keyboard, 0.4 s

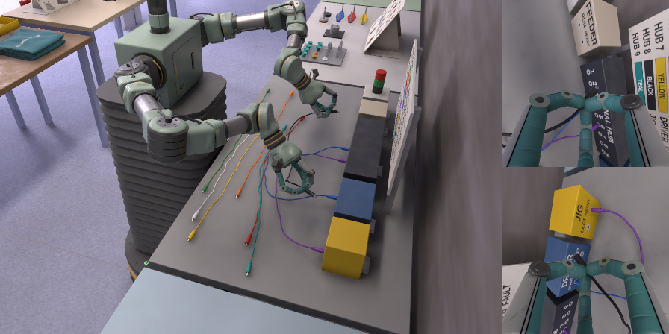R 159 763 856, 54 72 -43, -54 69 48, 2, tips 0 -7 130, 10 4 133, -9 4 133. L 286 756 1270, 68 73 5, 73 -68 8, 2, tips 0 7 130, 9 -4 133, -9 -4 133. Base. Camera 896, 0 62 78, 100 -1 0

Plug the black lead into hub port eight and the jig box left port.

R> f25 s41 k1 q10 l1 x2 index -1 -1 -1 middle 1 -1 -1 L> a14 f19 s91 e10 l2 x2 thumb 0 -1 1 index -1 0 -1
